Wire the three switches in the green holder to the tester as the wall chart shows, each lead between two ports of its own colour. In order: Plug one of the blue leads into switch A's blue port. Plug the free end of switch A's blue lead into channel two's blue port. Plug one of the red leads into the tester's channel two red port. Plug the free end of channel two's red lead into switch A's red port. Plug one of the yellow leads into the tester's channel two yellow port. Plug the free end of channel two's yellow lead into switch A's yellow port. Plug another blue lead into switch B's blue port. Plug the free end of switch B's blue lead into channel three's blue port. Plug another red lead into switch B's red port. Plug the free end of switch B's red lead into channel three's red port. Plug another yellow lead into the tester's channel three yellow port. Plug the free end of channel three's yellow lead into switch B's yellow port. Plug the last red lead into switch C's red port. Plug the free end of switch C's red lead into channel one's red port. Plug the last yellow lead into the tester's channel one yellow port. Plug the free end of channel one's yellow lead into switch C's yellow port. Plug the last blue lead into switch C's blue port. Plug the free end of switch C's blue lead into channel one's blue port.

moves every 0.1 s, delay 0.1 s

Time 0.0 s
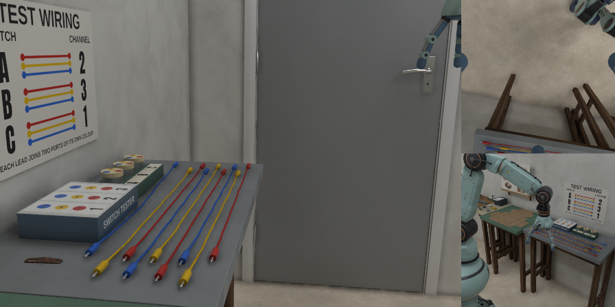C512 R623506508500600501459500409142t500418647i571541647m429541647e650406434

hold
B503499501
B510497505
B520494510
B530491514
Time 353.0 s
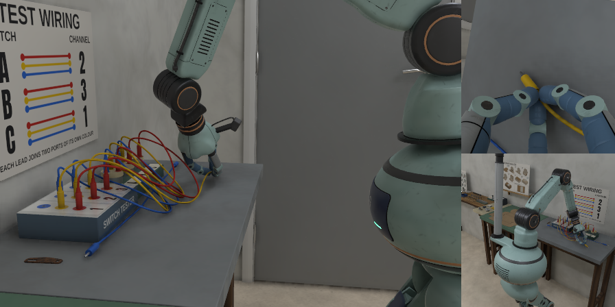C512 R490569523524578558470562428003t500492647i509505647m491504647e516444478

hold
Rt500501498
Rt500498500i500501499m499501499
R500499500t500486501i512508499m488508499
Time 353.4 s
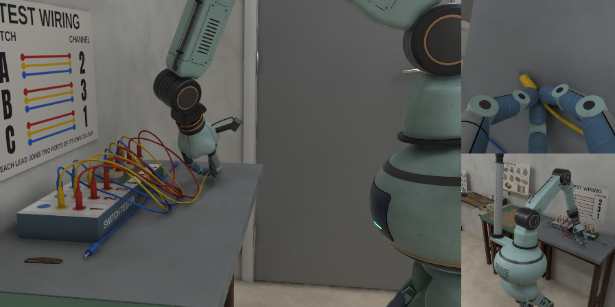C512 R490569523524579557470562427002t500492646i509505647m491504647e516444478

R500498500t500476501i525515498m475515498
R500496501496500502500t500478500i526515499m475515499
R500495502489500504500t500483500i516509500m484509500
R501492502482500507500i506503501m494503501
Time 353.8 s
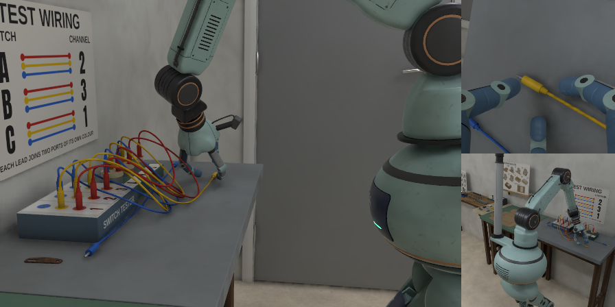C512 R490568523522581554469558425051t500469647i531518646m470518646e517442478

R502488502477500510500t500495500i500500501
R502486502474500511500
R501486503474500511500m501500500
R501489503479500509500
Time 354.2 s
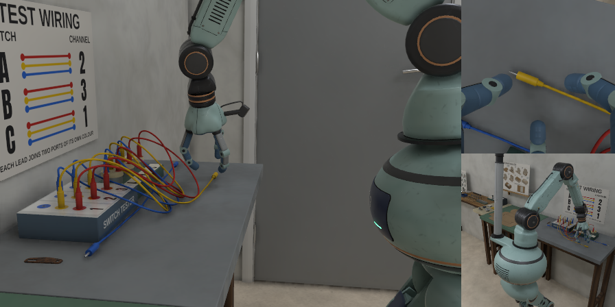C512 R490563523510597523463525411060t500462647i533519647m467519647e527432486

R501493502485500506500
R500497500492500503500
hold
hold
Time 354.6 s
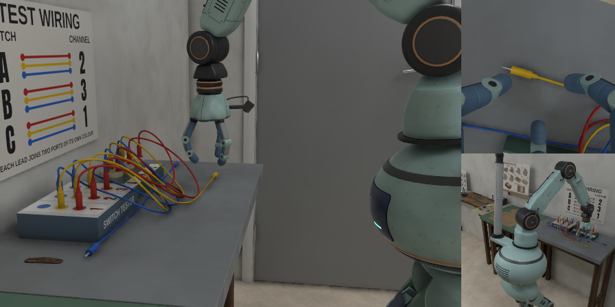C512 R490561523502600505462506408059t500462647i533519647m467519647e533429492

R500496501499497500500
R501493502500493500500
R501495503500488500500
R502500503500485500500
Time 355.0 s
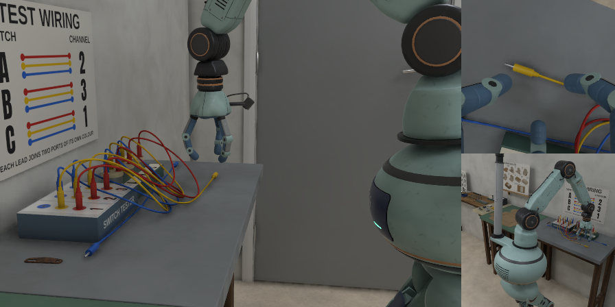C512 R490559524501600505468505405059t500462647i533519647m467519647e534428491

R501504503500487500500
R501506501500492500500
R500505500
R500502500500499500500
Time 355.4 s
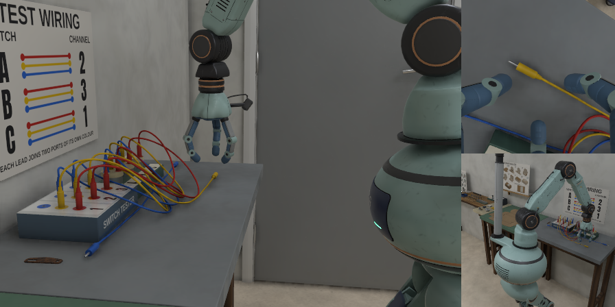C512 R491561525501600505484505401059t500462647i533519647m467519647e534429492

hold
hold
Rt500495500i492495502m508495502
Ri493496502m507496502
Ri493496502m507496502
